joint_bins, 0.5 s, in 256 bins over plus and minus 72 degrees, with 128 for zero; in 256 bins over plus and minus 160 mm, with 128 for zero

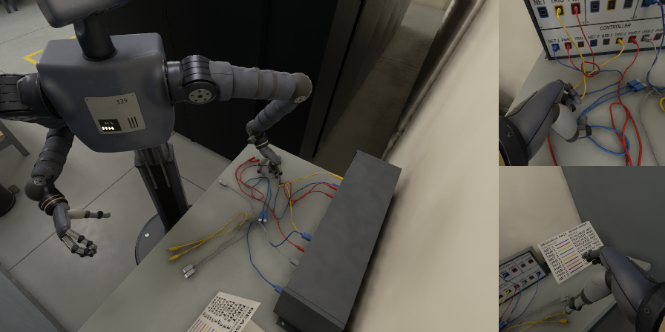R joints -43 8 9 138 74 -43 -2, 314 -115 242, 22 86 -46, 97 -14 20, 96, tips 15 -12 123, 21 106 124, 4 106 125, -13 107 122, -28 104 102. L joints -19 78 -95 101 116 78 33, 74 472 32, 44 -27 -86, -52 -86 0, 14, tips 17 -26 106, 17 -68 108, 7 -44 74, -10 -40 66, -22 -39 60. Torso joints 881. Base. Camera 749 209 979, -62 16 -77, 22 98 3

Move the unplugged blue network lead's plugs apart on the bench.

128 128 128 128 128 128 128 255 128 128 128 128 128 128 128 128 128 128 128 128 128 128 128 140 132 140 148 147 119 105 14 128 126 128 129 132 127 127 128 128 128 129 128 129 128 128 128 128 128 128
